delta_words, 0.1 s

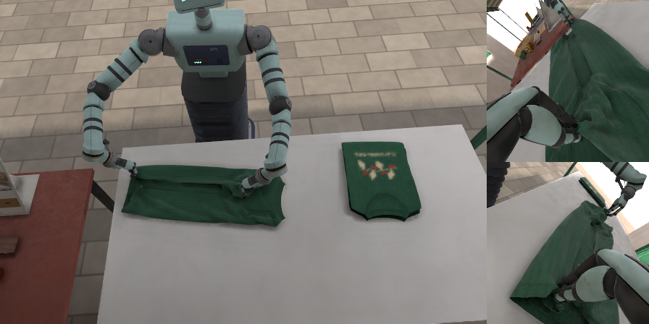R -521 1236 666, 1 100 1, 99 -1 -15, 0, tips 12 35 106, 17 44 106, 2 40 106. L -19 1207 560, 0 100 0, 97 0 23, 0, tips 11 -31 106, 18 -42 106, 2 -40 105. Base. Camera 1284, -3 87 50, 100 4 0

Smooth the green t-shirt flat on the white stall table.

R down 2 near 4 tipaway 0t503527488i499482492m503491495 L right 1 down 5 near 3 ccw 2t504473489i498518492m502506496 B500500500
